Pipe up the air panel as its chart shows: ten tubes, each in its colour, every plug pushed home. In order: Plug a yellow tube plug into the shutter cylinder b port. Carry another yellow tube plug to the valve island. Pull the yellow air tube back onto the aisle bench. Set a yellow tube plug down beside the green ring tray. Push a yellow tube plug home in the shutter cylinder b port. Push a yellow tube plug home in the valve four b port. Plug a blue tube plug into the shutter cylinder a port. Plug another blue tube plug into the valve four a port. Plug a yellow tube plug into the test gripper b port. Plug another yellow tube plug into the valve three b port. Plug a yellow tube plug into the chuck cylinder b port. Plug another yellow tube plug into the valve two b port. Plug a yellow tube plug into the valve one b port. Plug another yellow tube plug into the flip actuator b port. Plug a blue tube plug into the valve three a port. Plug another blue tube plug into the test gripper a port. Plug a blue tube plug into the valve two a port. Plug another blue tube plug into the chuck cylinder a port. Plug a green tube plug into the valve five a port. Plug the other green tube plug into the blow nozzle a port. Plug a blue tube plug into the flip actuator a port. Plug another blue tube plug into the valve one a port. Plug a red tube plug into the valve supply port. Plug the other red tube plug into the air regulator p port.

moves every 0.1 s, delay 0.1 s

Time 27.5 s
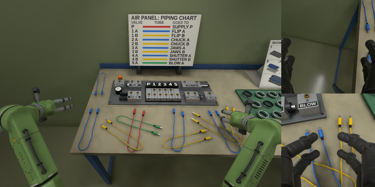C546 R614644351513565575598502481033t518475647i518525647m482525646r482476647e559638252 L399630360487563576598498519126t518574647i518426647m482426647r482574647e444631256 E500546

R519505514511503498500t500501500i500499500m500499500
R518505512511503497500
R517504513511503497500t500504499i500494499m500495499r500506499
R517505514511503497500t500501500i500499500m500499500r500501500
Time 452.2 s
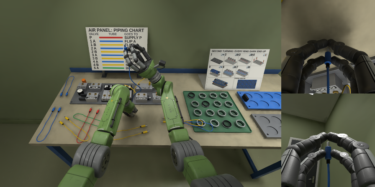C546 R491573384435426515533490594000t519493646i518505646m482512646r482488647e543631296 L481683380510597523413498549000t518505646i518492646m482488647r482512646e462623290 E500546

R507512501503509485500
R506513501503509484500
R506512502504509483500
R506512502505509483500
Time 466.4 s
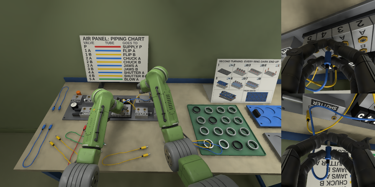C546 R507648399485582555404502471000t519493646i518505646m482511646r482488647e537628296 L469673377517590541409499541000t518505646i518492646m482488646r482511646e455629276 E500546

hold
hold
L499500499
L499500498
L499501498
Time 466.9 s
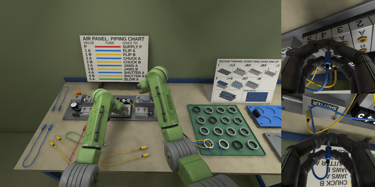C546 R507648399485582555404502471000t519493646i518505646m482511646r482488647e537628296 L468673377517590541409499541000t518505646i518492646m482488646r482511646e455629276 E500546

L499501498
L499502499
L499504499
L499505499
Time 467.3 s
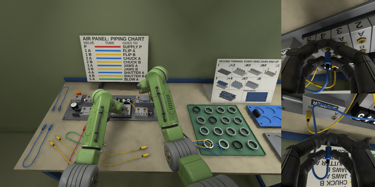C546 R507648399485582555404502471000t519493646i518505646m482511646r482488647e537628296 L468673377517589541409499541000t518505646i518492646m482488646r482511646e454629276 E500546

L500505498
hold
hold
L500503499
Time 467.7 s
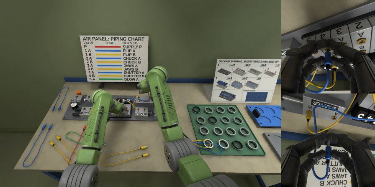C546 R507648399485582555404502471000t519493646i518505646m482511646r482488647e537628297 L468673377517589542409499540000t518504646i518492646m482488646r482511646e454629276 E500546

L500501499t500496498
Lt500500499i500503498m500504498r500496498
Lt500507500i500496500m500499500r500501500
L500501498t500511500i500492500m500496500r500505500
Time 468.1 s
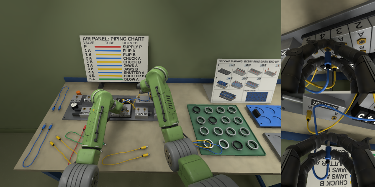C546 R507648399485582555404502471000t519493646i518505646m482511646r482488647e537628296 L468673377517589541409499541000t518505646i518492646m482488646r482512646e454629276 E500546

Lt500511501i500492501m500495501r500505501
Lt500510501
Lt501508501
Lt501506501
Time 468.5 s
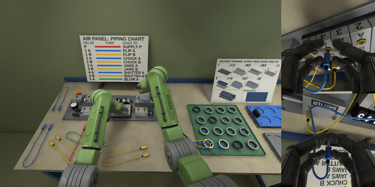C546 R507648399485582555404502471000t519493646i518505646m482511646r482488647e537628296 L468673376517590541409499541015t518516646i518485647m482483647r482516647e454629276 E500546

Li500499500
Lt500503502
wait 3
L500499499496500502500
L501497499492500504500
